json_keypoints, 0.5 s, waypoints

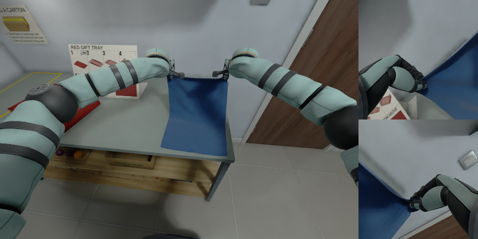R 772 -109 991, 38 0 -93, 93 0 38, 0, tips 13 31 105, 18 40 105, 3 39 106. L 749 132 992, 38 0 -92, -92 -1 -38, 0, tips 13 -30 105, 18 -42 105, 4 -42 106. Base. Head 8 36. Camera 180 12 1313, 67 11 -73, 14 -99 -3
{"right": {"points": [726.7, -109.4, 1102.0, 762.4, -109.3, 987.0, 781.0, -109.2, 994.5], "thumb": [13.0, 30.6, 105.5], "index": [17.9, 40.0, 104.8], "middle": [3.1, 39.2, 105.7]}, "left": {"points": [702.8, 132.8, 1103.0, 739.4, 132.2, 988.3, 757.9, 132.3, 995.9], "thumb": [12.7, -30.2, 105.3], "index": [17.6, -41.6, 105.3], "middle": [3.7, -42.2, 106.0]}, "base": [0.0, 0.0, 0.000], "head": [0.138, 0.629]}

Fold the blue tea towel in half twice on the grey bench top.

{"right": {"points": [689.9, -110.1, 1103.0, 726.0, -110.0, 988.2, 744.5, -109.9, 995.7], "thumb": [14.4, 47.9, 99.1], "index": [16.3, 30.0, 100.7], "middle": [4.0, 34.2, 103.3]}, "left": {"points": [676.7, 131.3, 1104.4, 713.6, 130.8, 989.7, 732.0, 130.9, 997.4], "thumb": [13.8, -46.6, 99.4], "index": [16.5, -32.2, 101.1], "middle": [4.0, -36.3, 102.9]}, "base": [-0.1, -0.1, 0.000], "head": [0.131, 0.629]}
